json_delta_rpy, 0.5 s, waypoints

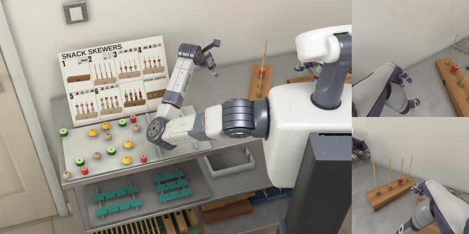R 535 -93 153, -3 48 -88, 94 32 14, 96, tips 15 -12 123, 21 106 124, 4 106 125, -13 107 122, -28 104 102. L 597 261 151, 4 -50 -86, -100 -7 -1, 27, tips 15 -17 125, 15 -76 126, 7 -43 74, -10 -40 66, -21 -39 60. Base. Camera -840 372 1261, 72 3 -69, 2 -100 -1

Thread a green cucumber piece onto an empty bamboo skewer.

{"right": {"position": {"x": -0.1, "y": 0.3, "z": 0.2}, "rotation": {"roll": -0.1, "pitch": 0.0, "yaw": 0.0}}, "left": {"position": {"x": -121.8, "y": 157.9, "z": 12.1}, "rotation": {"roll": -0.1, "pitch": 0.4, "yaw": 23.0}, "thumb": {"thumb_x": 0.1, "thumb_y": 0.2, "thumb_z": 0.0}, "index": {"index_x": -0.8, "index_y": -0.3, "index_z": 0.0}, "middle": {"middle_x": 0.0, "middle_y": -0.1, "middle_z": -0.7}, "little": {"little_x": -0.7, "little_y": -0.1, "little_z": -0.5}}, "base": {"forward": -0.1, "left": -0.2, "turn_left": 0.0}}
